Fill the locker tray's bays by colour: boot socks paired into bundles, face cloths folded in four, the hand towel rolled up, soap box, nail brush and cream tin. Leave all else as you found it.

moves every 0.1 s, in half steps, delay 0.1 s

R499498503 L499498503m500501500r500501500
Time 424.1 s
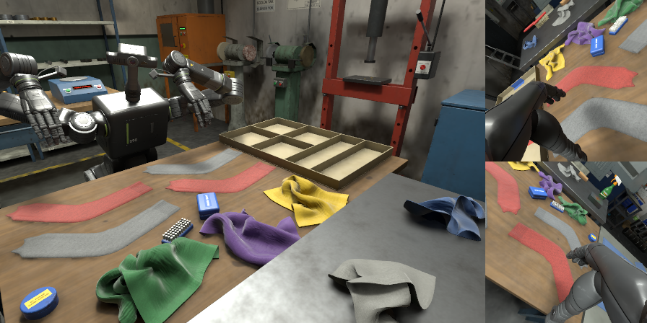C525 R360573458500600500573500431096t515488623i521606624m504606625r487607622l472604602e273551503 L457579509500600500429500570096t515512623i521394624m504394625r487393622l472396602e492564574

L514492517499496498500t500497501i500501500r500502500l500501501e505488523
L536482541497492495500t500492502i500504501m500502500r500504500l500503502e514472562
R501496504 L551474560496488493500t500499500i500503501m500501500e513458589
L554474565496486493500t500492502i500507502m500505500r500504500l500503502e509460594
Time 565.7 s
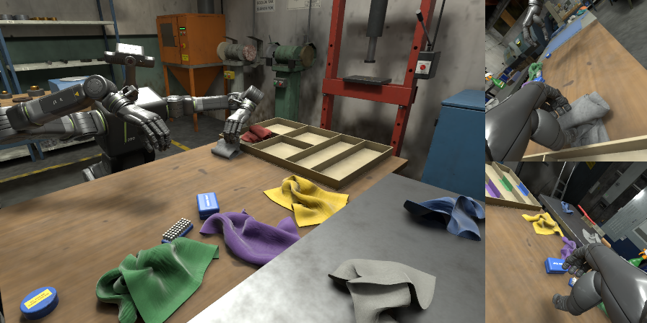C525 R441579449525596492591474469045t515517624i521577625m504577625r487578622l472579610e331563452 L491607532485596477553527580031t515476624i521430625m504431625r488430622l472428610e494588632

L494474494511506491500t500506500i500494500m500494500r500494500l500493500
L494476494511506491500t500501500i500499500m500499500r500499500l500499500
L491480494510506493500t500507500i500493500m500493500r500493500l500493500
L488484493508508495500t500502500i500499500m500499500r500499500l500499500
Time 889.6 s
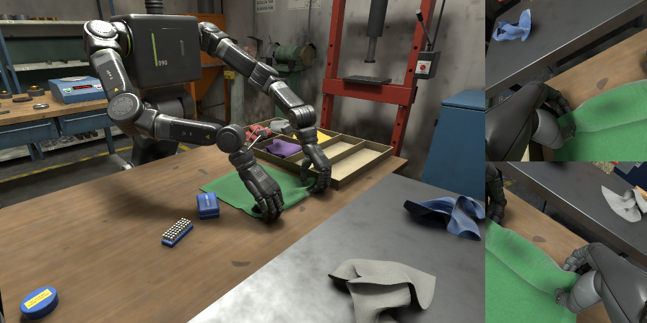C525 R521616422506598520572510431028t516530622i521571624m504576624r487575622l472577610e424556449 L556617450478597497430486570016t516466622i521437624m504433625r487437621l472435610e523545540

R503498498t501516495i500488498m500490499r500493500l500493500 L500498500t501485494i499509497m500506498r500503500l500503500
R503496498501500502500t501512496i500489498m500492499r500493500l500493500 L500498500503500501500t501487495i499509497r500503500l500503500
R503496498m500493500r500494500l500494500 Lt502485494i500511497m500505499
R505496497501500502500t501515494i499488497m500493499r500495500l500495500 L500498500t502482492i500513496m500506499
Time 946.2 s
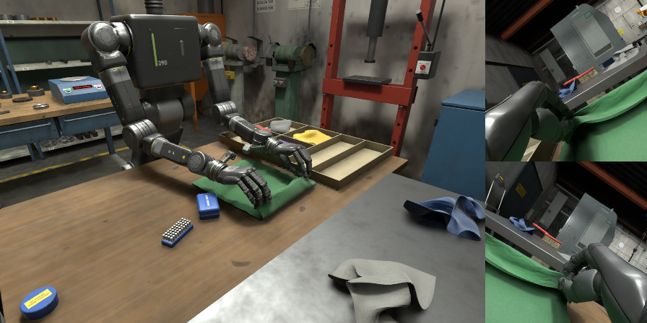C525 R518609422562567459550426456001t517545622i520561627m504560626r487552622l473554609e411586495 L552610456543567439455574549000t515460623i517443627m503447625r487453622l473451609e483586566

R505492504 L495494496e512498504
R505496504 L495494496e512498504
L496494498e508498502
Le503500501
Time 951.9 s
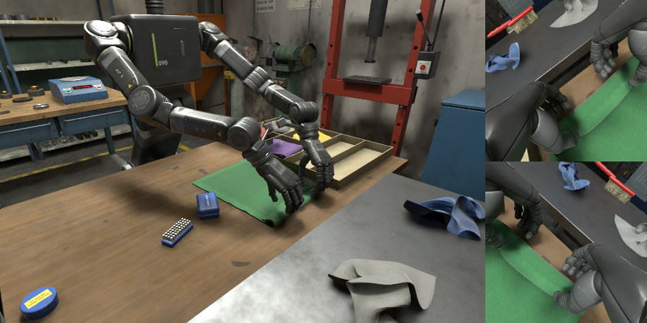C525 R532611420505598518587504450037t515521624i521574625m504574625r487574622l472576609e438551456 L554612443483598494447496585042t515481624i521425625m504425625r487424621l472422609e518549537

R498514501499500498500 L498514501
R497512502 L498514504497500499500
R497514502499500498500 L498514504
R498512501 L498514504
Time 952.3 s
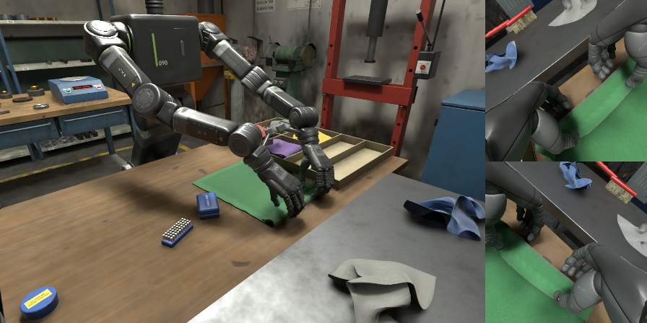C525 R533614420506598517587503451036t515522624i521573625m504573625r487574622l472576609e440550458 L554615442484598493448497585042t515481624i521425625m504425625r487424621l472422609e516549535

R498512501499500498500 L497512502499500498500
hold
hold
hold
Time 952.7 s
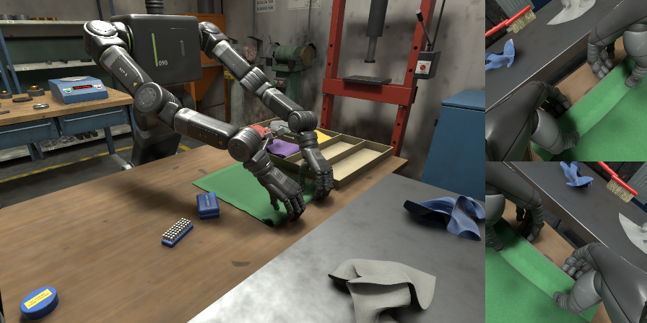C525 R534616420507598516587502451038t515520624i521573625m504573625r487574622l472576609e441550459 L554618442484598492448498585042t515481624i521425625m504425625r487424621l472422609e515549535

Rt500502500i500498500m500498500r500497500l500497500 Lt500498500i500503500m500503500r500503500l500503500
Rt500504500i500499500m500499500r500494500l500494500 L499500503t500496500i500501500m500501500r500505500l500506500
R499500503t500500501i500501500r500498500l500498500 Lt500500501i500499500r500502500l500501500
Rt500503500i500499500m500499500r500497500l500497500 L500500500t500499500i499500500m500501500r500502500l500502500
Rt500509498i500496499m500497499r500497500l500497500 Lt501493499i499504500m500503499r500503500l500503500
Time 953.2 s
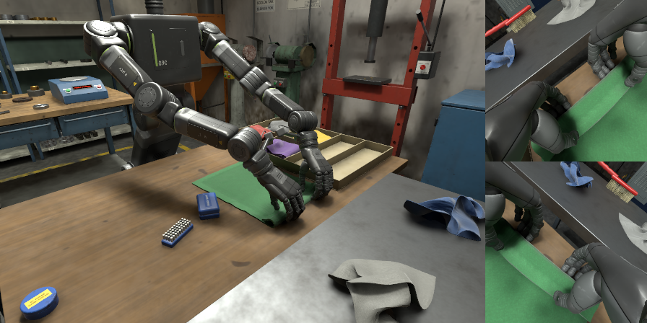C525 R533616420507598516587502451035t515522624i521572625m504572625r487570622l472572609e441549459 L554618442484598492448498585039t515480624i521426625m504426625r487428621l472426609e515549534

Rt501514497i500493499m500496499l500496500 Lt501486497i500507499m500504499
Rt501511498r500497500l500497500 Lt501485497i500507499m500504499r500503500
Rt501509498i500495500m500497500r500498500l500498500 Lt501484496i500508498m500505499r500503500l501503500
Rt500508499i500495500m500496500r500497500l500497500 Lt500488497i500507499m500505499r500503500
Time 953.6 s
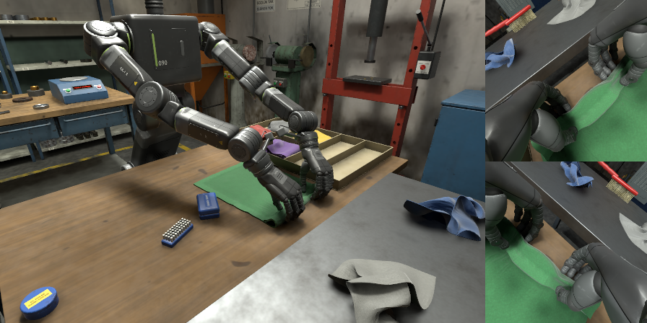C525 R534617420507598516587502451021t516531623i521567624m504568624r487567622l472569610e442549459 L554618442484598492448498585027t516471623i521431624m504429625r487431621l472429609e515548533

R497496499t501511497i500493499m500495499 Lt501486496i500508498m500506499r500503500l500503500
Rt501511497i500493498m500494499r500496500l500496500 Lt501488496i500508498m500506499r500504500l500504500
R497498499t501511496i500492498m500494499r500496500l500496500 Lt501486495i500509498m500506499l500504500
Rt500508498i500494499r500496500l500496500 Li500509498m500505499r500504500l500504500
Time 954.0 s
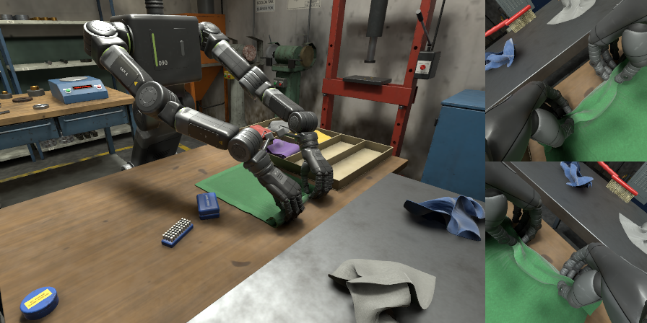C525 R534617420507598516587502451007t517540621i521561624m504564624r487563622l472565610e442549459 L554618442484598492448498585007t517458620i521438623m504436623r487435621l472432609e515548534

Rt500506498i500495499 L498496501t500490497r500503500l500503500
Rm500497500r500497500l500498500 Lt500491497i499508498m500504499r500503500l500503500
Rt500508497i499494498m500496499l500498500 Lt500489496i499510498m500505499r500503500l500503500
R498496501i499493498m500495499 L499498503m500506499r500503500l500503500
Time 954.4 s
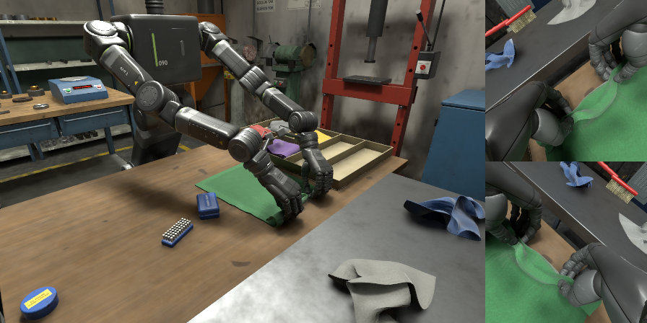C525 R534617420507598516587502451005t517541621i521560624m504562624r487559622l472561610e442549459 L554618442484598492448498585004t517457620i521438624m504438624r487439621l472437609e514548533

Rt501518492i499488496m500493497r500499500l500498500 Lt501484493i500513496m501507499
Rt502519492r500499500 L498498501t501482492i500514495m501507498r500502500l500502500
Rt502519491i500487495m500493497r500498500 Lm501507498r500502500l500502500
Rt502520491l500499500 Lt501481491i499515495m500507497r500503500l500502500
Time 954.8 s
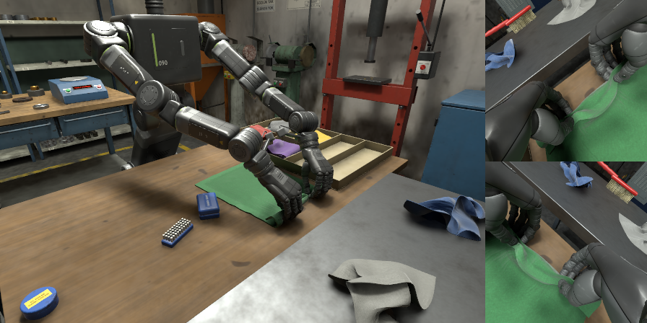C525 R534616419507598516587502451003t516541621i521559624m504560624r487558622l472559610e442548459 L554618442484598492448498585003t517458621i521439625m504440624r487441621l472440609e514548533

R498498501i499486495m501492497 L499498503m500508497l500502500
R498498501i499486495r500499499l500499500 Lt501480491
Rt502520490i499485495r500498499l501499500 Li499516494l500501500
R498498501t502521490m500492497l501498500 L498498504m500508497r500501500l500501500
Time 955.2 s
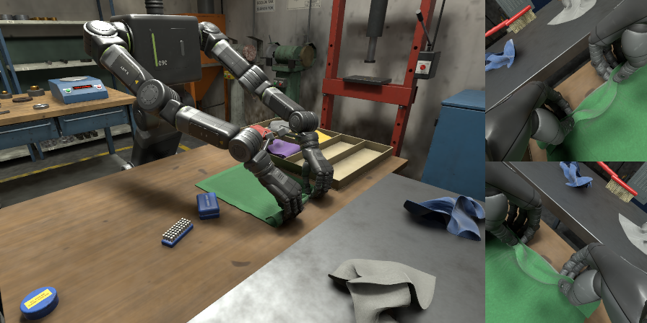C525 R534616419507598516587502451002t517542621i521559624m504560624r487556622l472558610e443548459 L554618441484598492448498585003t517458621i521440625m504441625r487444622l472442609e514547532

Rm500491497 Lt501479490i499517494r500502500l500501500
Ri499485494 Ll500501500
Rt502522490r500498500 Lm501509497l500501500
Ri499484494l500499500
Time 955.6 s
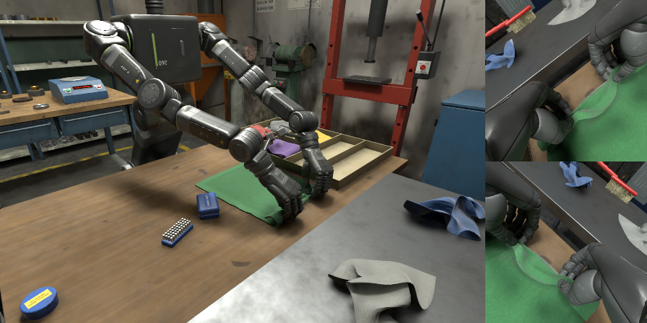C525 R534616419507598516587502451002t517542622i521559625m504559625r487555622l473556610e443547459 L554618441484598492448498585002t517458622i520440625m504442625r487445622l472444609e514547532

Li500518493r500501500l500501500
R495494503496502493500t502523489m501491496 L499492503492498495500t502478489m500509496
R493486504489504483500 L499486506483496489500r500502500
R490484507485504477500l500499500 L495484508477496484500
R491480508485504474500m500490496r500499500 L492480510475496483500e516544566
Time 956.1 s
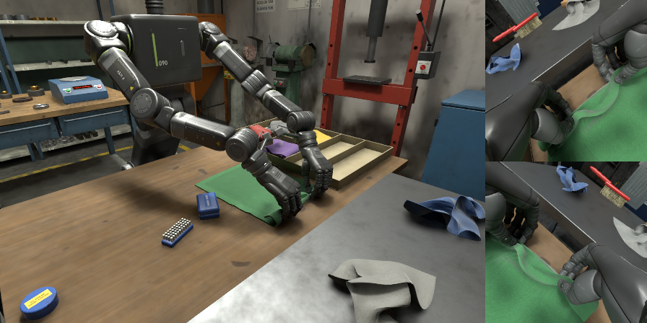C525 R534615419515598511586493450002t517542622i521559625m504559625r487554622l473555610e437553458 L555617441490598485446507584002t517458622i521440625m504442625r487447622l472445609e516552538

R491482508484504472500 L491480508473496484500
R493484507484504475500i499483493e450538504 L493484507473496484500
R490486507484506475500r500499500 L491486508476496485500
R490486507484504475500 L491486508477496484500
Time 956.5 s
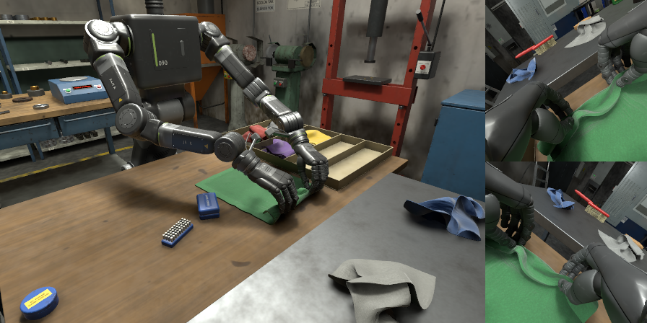C525 R533612420533595499581472449001t516543622i520559625m503559626r487553622l473554610e425564458 L554613442502594467446529579002t517457621i521439626m504442625r487447622l472445609e518561551

R491488508484504475500 L491486508476494482500
R491488508484504475500i500482493 L490490511475494483500
R489490512485506477500 L489492512475496483500l500501500
R487494513484506475500t502522489 L486494511476496482500
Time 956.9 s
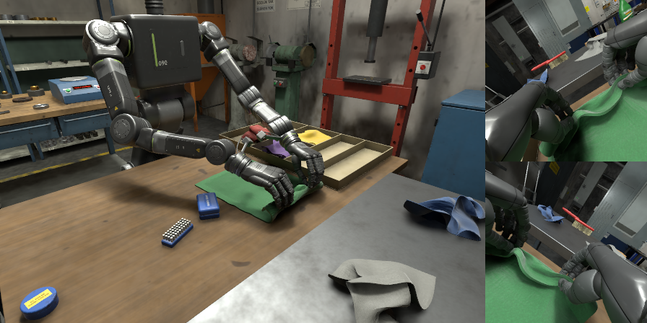C525 R532609421549586488573452451001t517543622i521560626m503559626r487553622l473554610e417572463 L553610443514586452448548571001t517456621i521439626m504442626r487447622l472445609e512571558

R487496513482504476500 L487498513476494482500
R485498514482504476500m501489495r500499500 L485500514476494482500
R484500513483506478500 L485502514478496481500
R485502514483506478500l500499500 L485500514478496481500
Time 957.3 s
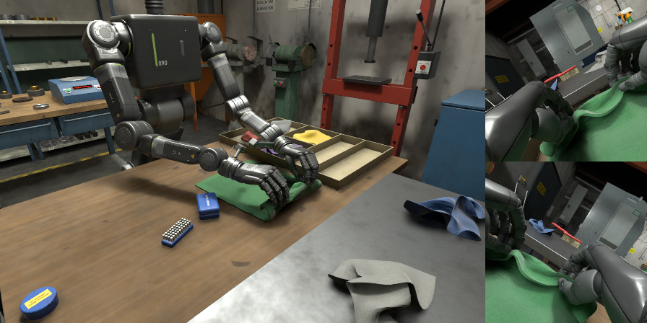C525 R530608423562575476561435456001t518543622i522560626m503559626r487552622l473554610e414580475 L551610445526575439453565560001t517456621i521438626m504442626r487447622l472446609e497580561

R489500512485504481500 L489502512481496486500
L493502507t501480491
hold
R500496500
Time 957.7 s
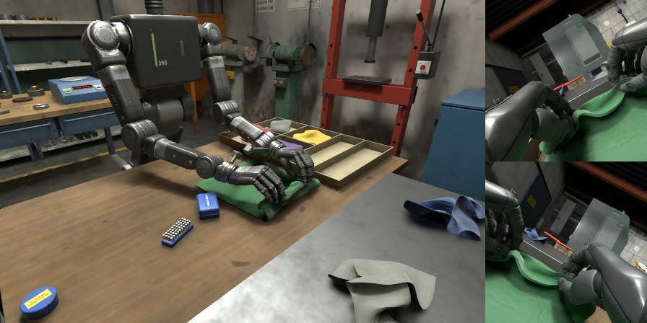C525 R528608425569566469553426460001t518544621i523560626m503559626r487552622l473554610e414583485 L549610447533566432458574552001t517456621i521438626m504442626r487447622l472446609e485584558

L500498500500498500500t502480490i499521492
hold
hold
Lt502479490m501510495
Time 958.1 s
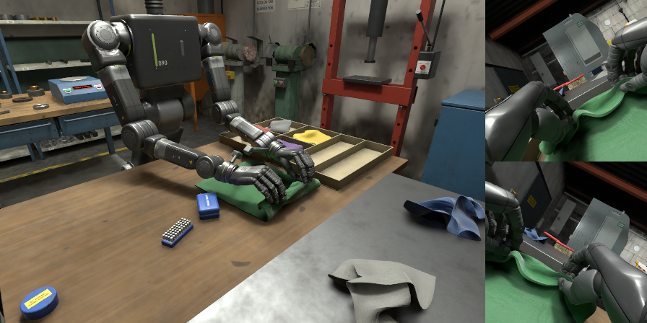C525 R528608425569566469553426460001t518544621i523560626m503559626r487552622l473553610e414583485 L550610446534566433457574552001t517455621i520438626m504441626r487447622l472446609e484584558

hold
R496498505503500505500 L496496505504502502500
R488496510510498512500 L489494512513504508500r500501500
R482496516515496519500 L485494517520504516500m500511495
R480498520517496522500 L481496519522504519500
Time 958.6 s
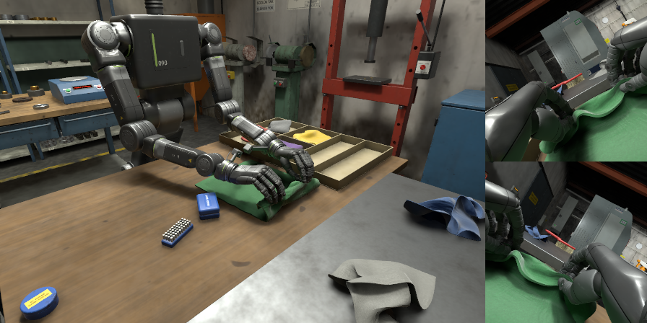C525 R527608426566570472557429458001t518544621i523560626m503559626r487552622l473553610e412584484 L549610447531570435456571555001t517455621i520437626m505441626r487448622l472446609e487584561

R483500518518494524500 L480500518522504519500l500501500
R485504514518494524500t501522489 L482504516524506518500e570474526
R486506511518494524500 L483508514524506518500e566470517
R485508514515494523500 L487508513524506518500
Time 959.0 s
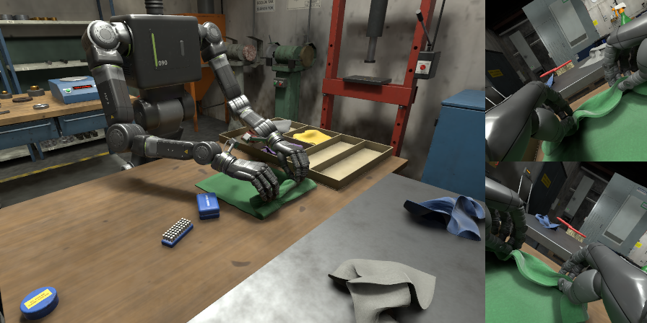C525 R523609429554583483569445452001t518543622i523560626m503559626r487552622l473553610e406582474 L544611451519582447450555567001t517456622i520438626m504442626r487448622l472446609e501581569

R490506511514496522500t501523489 L490508511520504516500t502478489i500521492
R496508505511498517500 L498508504517502511500
R501508497509500513500 L502510499513502508500
R504510495508500512500i497481493 L503508498511500510500
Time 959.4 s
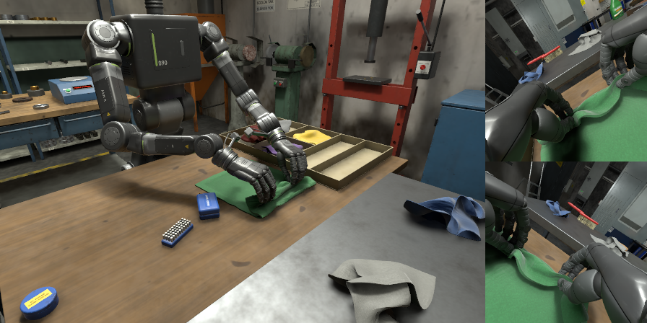C525 R521612432541591493577462449001t518543622i523559626m503558626r487552622l473553610e406579468 L542614454508591459446539575001t518456622i522439626m504442626r487448622l472447609e510575569

R503508498507500510500t501521490i498483493m501490496 L502506499510500508500t501480491i498519493
R500502500t499511496i499489496m501494498r500502500l500503500 Lt499490496i498513496m500506497r500497500l500497500
Rt498495501i500499499m501501499r500508500l500505500 L499498498t498505501i499503498m500499499r500493499l500493500
R498496501t498490502i499502500m501503500r500509500l499509500 L498496501t497510502i499500499m500497499l502494500
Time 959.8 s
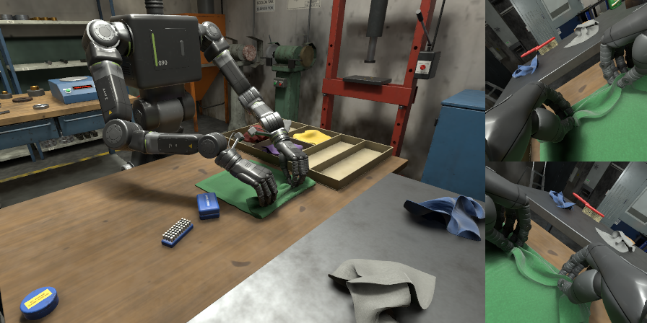C525 R522614431535594497579469448001t517542623i522559626m503558626r487552622l473554610e409577466 L543615453503594465445531577002t518457622i522439626m504442626r487448622l472446609e512573567

Rt497489502m500503499l500508500 Lt497511502r500493500l501493500
Rt498491502i500502500 Lt498509502l500495500
Rt499497501 L500496500t499503500
hold
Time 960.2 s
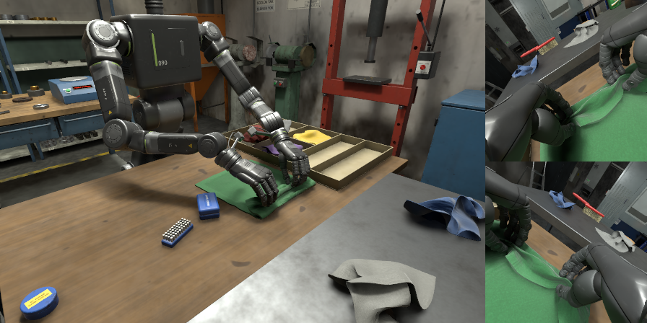C525 R522614431535594497579469448013t515533624i521561626m504561625r487561622l472563610e409577466 L542615454504594465445531577013t515467624i521439625m504439625r487440621l473439609e512573567

R499496503t500499499i500503500m500503500r500504500l500503500 Lt500501500i500497500m500497500r500496500l500497500
Ll500497500
R498496501 Li500497500
hold
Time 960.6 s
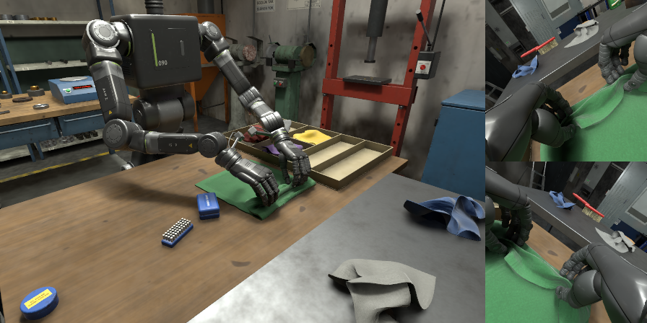C525 R522614431535594497579469448017t515531625i521563625m504563625r487563622l473565610e409577466 L543615453504594465445531577017t514469624i521438625m504437625r487437621l473435609e513573567

R499490498502500503500t500498500i500502500m500502500r500502500l500502500 L503488501504498502500t501502500i500498500m500498500r500498500l500498500
R498476494507502510500 L507476500510496505500
R495464489509504513500t500497500i500503500m500503500r500503500l500503500e516478473 L512464500514496507500t500503500i500497500m500497500r500497500l500497500
R492460488508506516500 L513462501515496509500
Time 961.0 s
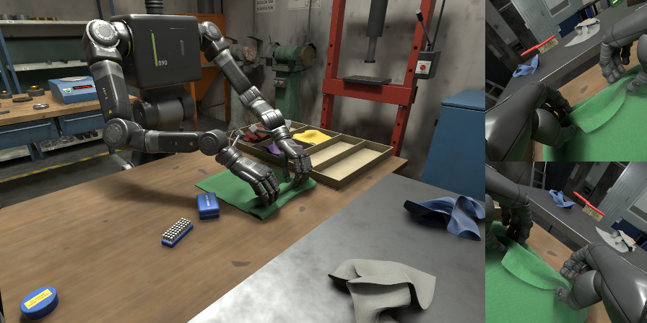C525 R522612431532595499580473447022t515528624i521565626m504566625r487566622l473568610e410576464 L543613453502595468443528578022t515471625i521435625m504435625r487434622l472432609e514572565

R496470483508506519500i500501500m500501500r500501500 L519468500518496510500i500499500r500499500l500499500
R503482472510504522500 L530482495523496509500
R507494462509504525500t500501500m500499500r500499500l500499500 L539494494525496510500m500501500
R509496458509504525500 L542496494525496510500
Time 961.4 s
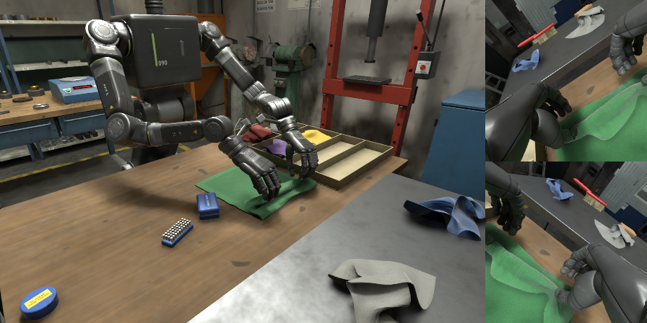C525 R521606428521598503580485443025t515526624i521567626m504567625r487568622l473570610e416570459 L546608454497598479440515578026t515473625i521433625m504433625r487432622l472430609e518565559

R508494461509504525500 L540494495525496510500
R507494462509502525500 L540494495524496508500
R503494472506502520500 L529494498519498507500
R501494487
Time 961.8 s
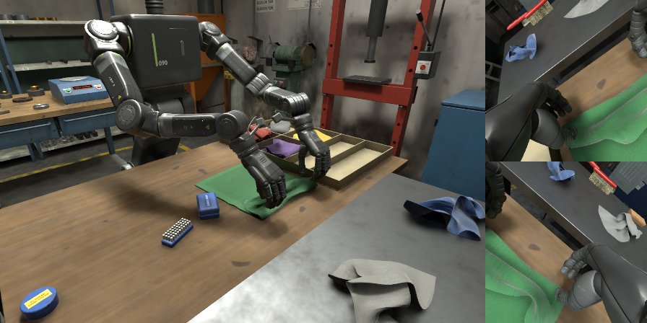C525 R522606419503599510580504440024t515527624i521567626m504566625r487567622l473569610e428559455 L555608453490599497437496578025t515473625i521433625m504434625r487432622l472430609e521555547

L501498502
hold
hold
R496518505499500498500 L503518501
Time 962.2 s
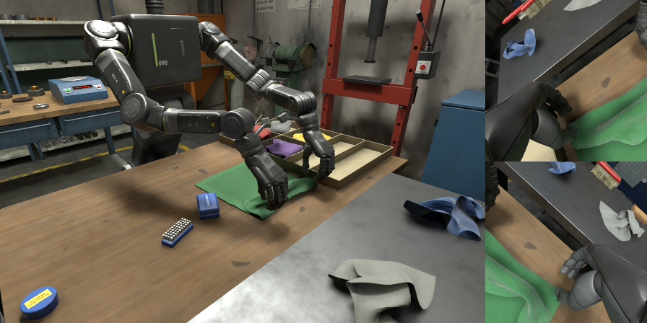C525 R522606416496599512579510440024t515527624i521567626m504566625r487567622l473569610e431556455 L558607453488599503437490577025t515473625i521433625m504434625r487432622l472430609e521552544

R494538509498500497500 L504540499498500497500
R492542510 L503542498
R494532509 L502532499
R496524505 L500522500
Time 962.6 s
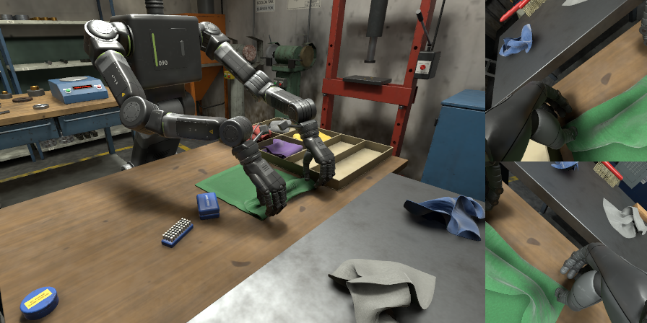C525 R522611417498599511579509440024t515527624i521567626m504566625r487567622l473569610e430559456 L559613453489599503437491577025t515473625i521433625m504434625r487432622l472430609e519553542

R495520503 L499518503
hold
R499500503 L498502501
Rt500499500 Lt500499499
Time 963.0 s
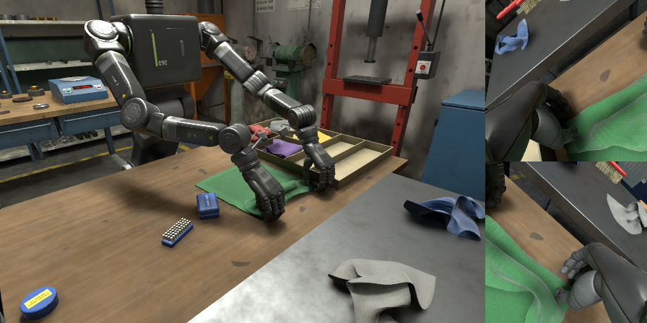C525 R521616418498599511579508440024t515528624i521567626m504566625r487567622l473569610e430560457 L559617452489599502437491577025t515474625i521433625m504434625r487432622l472430609e518553541

hold
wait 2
Ri500499500r500496500l500497500 Li500501500r500504500l500504500
Rt501506499i500496499m500499500r500494500l500495500 Lt501494499i500504499m500501500r500506500l500506500
Rt500501500i500497500m500498500r500498500l500498500 Lt500499500i500502500m500502500r500502500l500502500
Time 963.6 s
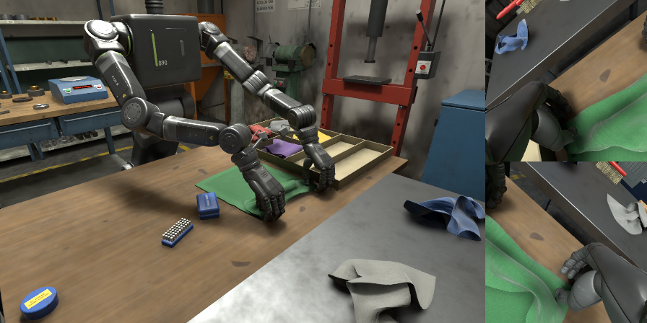C525 R521616418498599511579509440024t515527624i521567626m504566625r487566622l473568610e430560457 L559618452489599502437491577026t515474624i521433625m504434625r487433622l472431609e517553541

Rt501504500i500498500m500499500r500497500l500497500 Lt501497500m500501500r500502500l500502500
Rt501510497i500494498m500497499r500498500l500497500 Lt501488497i500505499m500503499r500502500l500502500
Rt501500500i500499500m501500500r501500500l500499500 Lt500498500i500501500m500501500r500499500l500499500
Rt500505499i500496499m500498500r500497500l500497500 Lt500494499i500504499m500502500r500504500l500503500
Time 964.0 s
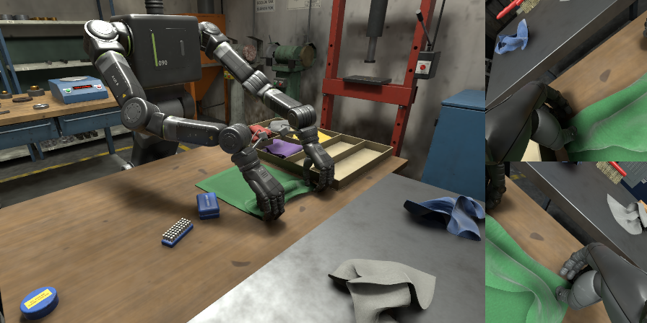C525 R521616418498599511579509440019t515530624i521564625m504565625r487562622l473565610e430560457 L559618452489599502437491577022t515472624i521435625m504435625r487437622l472435609e517553541

Rt499495502i500503501m500500501r500503500l500503500 Lt499503502i500498501m500500501r500498500l500498500
R498498501t500502500i500499500m500499500r500498500l500498500 Lt500502501i500499500r500503500l500503500
Rt501510497i499495499m500497499r500498500l500498500 Lt501493498i500504499m500502499r500503500l500504500
Rt502517494i499491497m500495498r500496500 Lt501484495i500510497m500505498r500505500
